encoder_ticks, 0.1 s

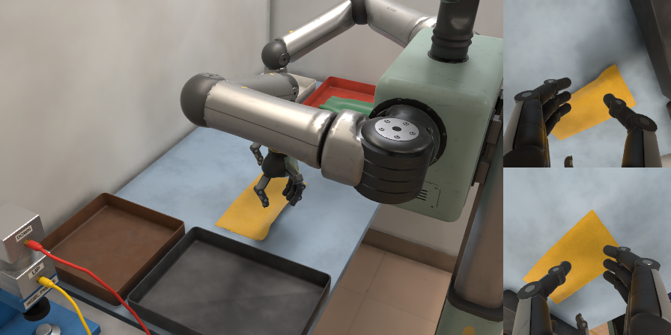R joints 95 42 -111 107 -71 -2 -78, 498 -215 104, 2 1 -100, -61 -79 -2, 49, tips 0 -34 145, 23 33 146, 0 33 146, -23 33 147. L joints 92 1 -108 102 -73 -2 64, 400 -59 98, 1 0 -100, 61 79 1, 50, tips 0 35 145, 23 -33 147, 0 -33 147, -23 -33 147. Torso joints 776. Base. Camera -63 920 933, 40 -72 -56, -88 -48 0
3130,2522,784,3265,1239,2020,1157,49,0,-34,145,23,33,146,0,33,146,-23,33,147,3100,2054,823,3214,1223,2022,2775,50,0,35,145,23,-33,147,0,-33,147,-23,-33,147,776,0,0,2048

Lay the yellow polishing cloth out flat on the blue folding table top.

3118,2470,774,3207,1249,2038,1061,49,0,-34,145,23,32,146,0,32,146,-23,32,147,3079,2034,818,3164,1236,2022,2838,50,0,35,145,23,-32,147,0,-32,146,-23,-32,147,785,0,0,2048
